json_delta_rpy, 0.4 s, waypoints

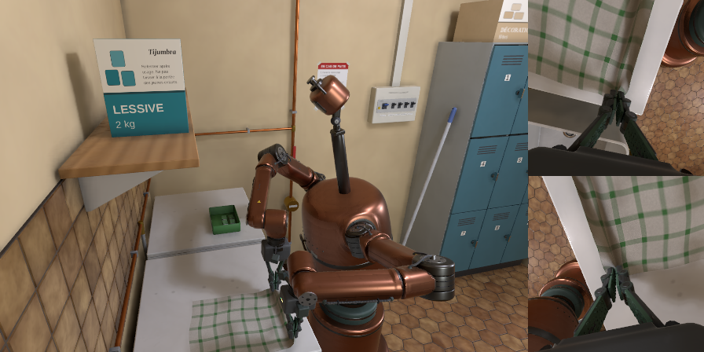R 471 253 52, 4 7 -100, 100 -3 3, 3. L 471 466 53, 2 -11 -99, -100 0 -2, 2. Camera 733 1153 890, -22 -89 -39, -97 24 0

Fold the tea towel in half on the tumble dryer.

{"right": {"position": {"x": -0.5, "y": -4.2, "z": 14.0}, "rotation": {"roll": -0.3, "pitch": -0.3, "yaw": 1.6}, "grip": 0.00}, "left": {"position": {"x": -0.6, "y": 0.8, "z": 14.1}, "rotation": {"roll": 0.1, "pitch": -0.4, "yaw": -0.5}, "grip": 0.00}}
